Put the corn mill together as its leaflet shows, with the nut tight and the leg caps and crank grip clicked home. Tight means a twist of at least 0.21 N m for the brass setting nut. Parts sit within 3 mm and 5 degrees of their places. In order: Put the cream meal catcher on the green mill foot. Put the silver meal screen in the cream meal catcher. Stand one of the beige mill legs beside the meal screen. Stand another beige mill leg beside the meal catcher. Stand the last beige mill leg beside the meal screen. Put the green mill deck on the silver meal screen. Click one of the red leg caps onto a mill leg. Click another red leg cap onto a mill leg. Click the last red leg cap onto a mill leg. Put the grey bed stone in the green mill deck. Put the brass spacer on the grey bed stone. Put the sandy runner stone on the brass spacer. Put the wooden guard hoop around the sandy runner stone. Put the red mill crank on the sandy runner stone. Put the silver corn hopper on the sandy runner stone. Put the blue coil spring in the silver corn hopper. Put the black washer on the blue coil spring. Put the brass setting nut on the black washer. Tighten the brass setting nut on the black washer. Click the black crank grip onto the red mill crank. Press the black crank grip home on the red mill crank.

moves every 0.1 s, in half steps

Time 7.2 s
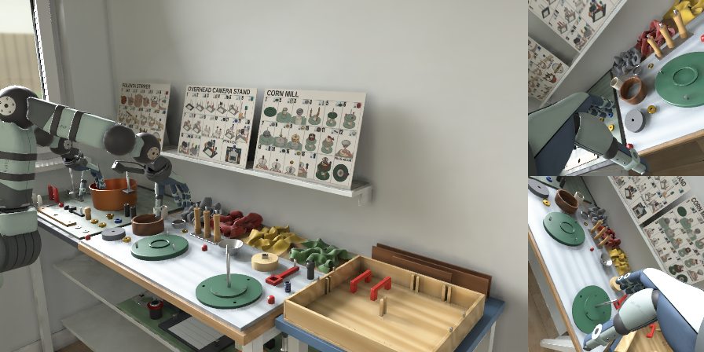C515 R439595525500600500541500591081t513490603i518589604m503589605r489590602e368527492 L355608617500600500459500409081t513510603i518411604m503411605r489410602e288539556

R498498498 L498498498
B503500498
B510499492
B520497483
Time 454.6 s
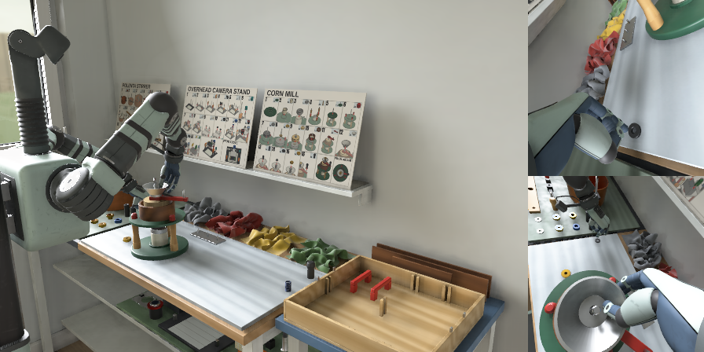C515 R411611628461586468514540591004t516535601i519553605m508550605r490552600e430535551 L377656691500600500400500497000t518464568i515463603m505464563r491466555e309569652

R502496500t500502500
Rt500500501i499499500m499501500
hold
R504492499t500499500
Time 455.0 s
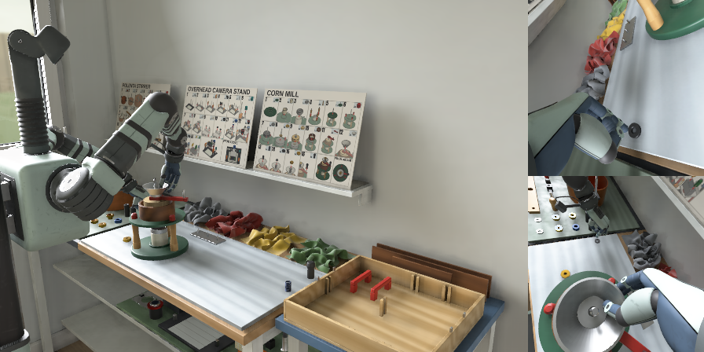C515 R411611628461586468514540591004t516535602i518552605m507550605r490550600e430535551 L377656691500600500400500497000t518464568i515463603m505464563r491466555e309569652

R509486505
R514476510
R519470515t500498501m500502500r500501500
R531462517
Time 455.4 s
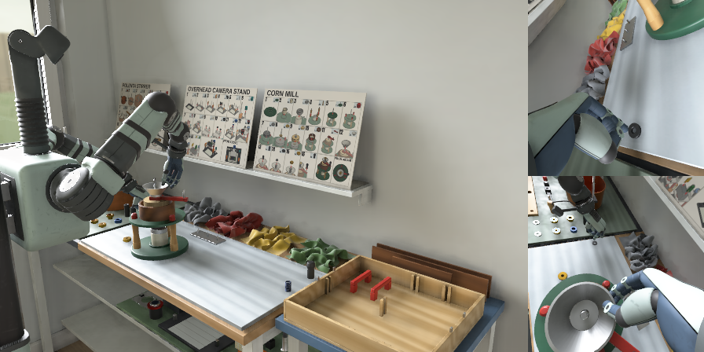C515 R414607631461586468514540591005t516534602i518552605m507551605r490551600e429534552 L377656691500600500400500497000t518464568i515463603m505464563r491466555e309569652

R543454513
R557452501t499497501i500501500m499501500r500501501
R569458487t498495501m498501500r500502501
R576470469502502498500t498494501m498501500r500502501
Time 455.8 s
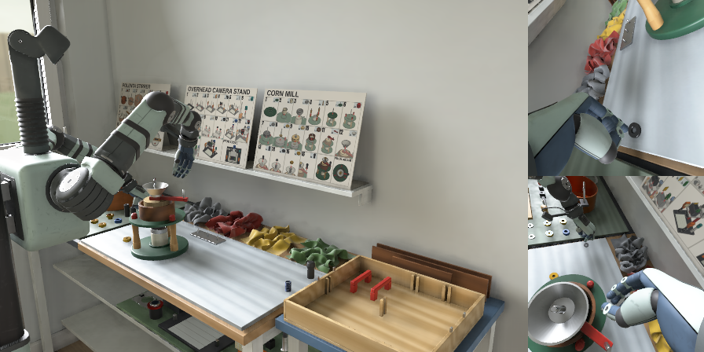C515 R425598632461586468514540591009t515531603i518553605m506552605r490552601e429534552 L377656691500600500400500497000t518464568i515463603m505464563r491466555e309569652

R578484455503506495500t498495501m498501500
R572502442505510491500
R564514433506510489500t499498501
R557522430506510487500
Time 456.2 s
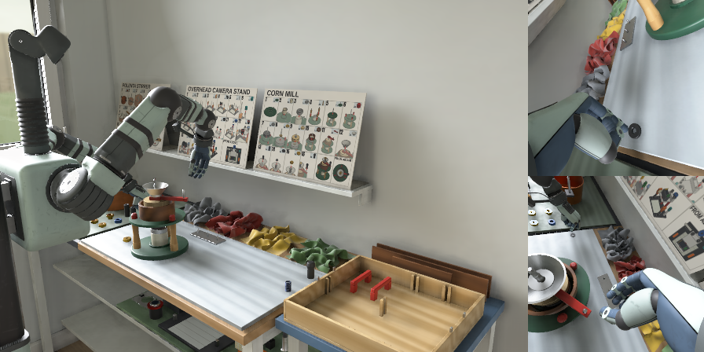C515 R440597622464589473521536591015t513526604i518553605m504553605r490553602e435530542 L378656691500600500400500497000t518464568i515463603m505464563r491466555e309569652

R561526427506512487500
R561526429506512487500
R561526429508512487500
R561526429508512487500e527500443
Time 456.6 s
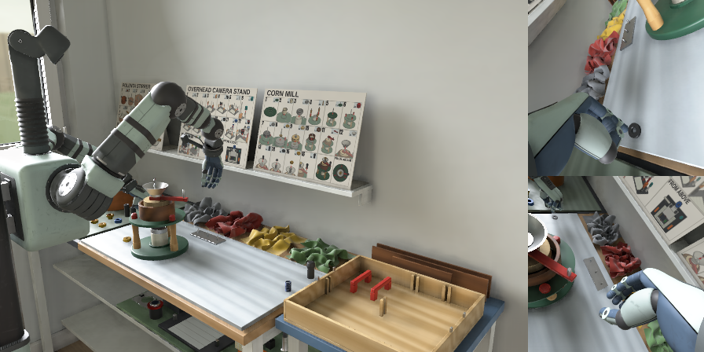C515 R453603608471594480532529590015t513525604i518553605m504553605r490553602e440527528 L377656691500600500400500497000t518464568i515463603m505464563r491466555e309569652

R561528427506512487500e527504443
R563528427506512487500
R559526429506510487500
R560526431506510487500
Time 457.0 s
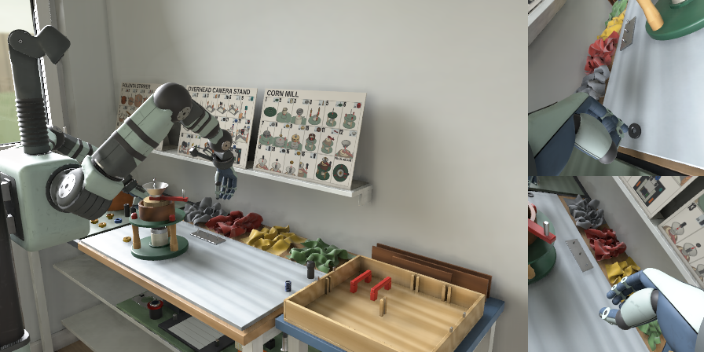C515 R466609594478597487542521588015t513525604i518553605m504553605r490553602e445527516 L378656691500600500400500497000t518464568i515463603m505464563r491466555e309569652

R562524433506512487500
R562524431506512487500
R558526432506512487500
R556532434506512489500
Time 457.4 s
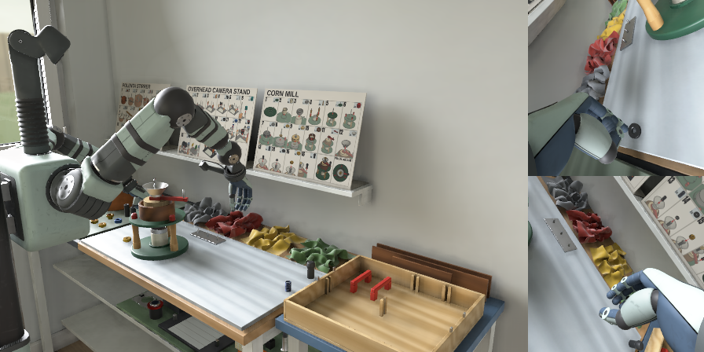C515 R479615580486599493551513585015t513525604i518553605m504553605r490553602e448529504 L378656691500600500400500497000t518464568i515463603m505464563r491466555e309569652

R557536438506510489500
R559542438505510491500
R555544442503510493500
R555548442501510494500e524538472
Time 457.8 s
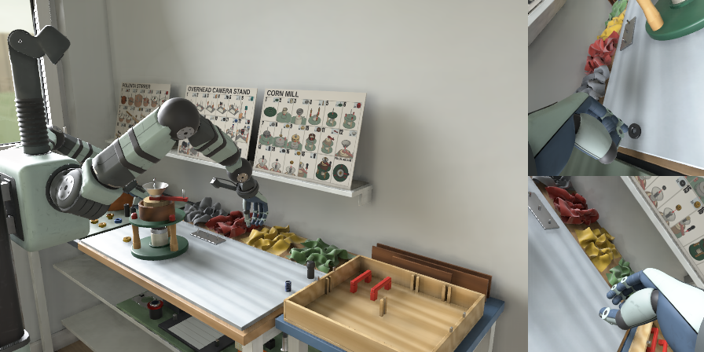C515 R491623568492600497557507582015t513525604i518553605m504553605r490553602e452535496 L378656691500600500400500497000t518464568i515463603m505464563r491466555e309569652

R553548441501510494500
R553548441501510494500
R551550441501510496500
R553552443501510496500
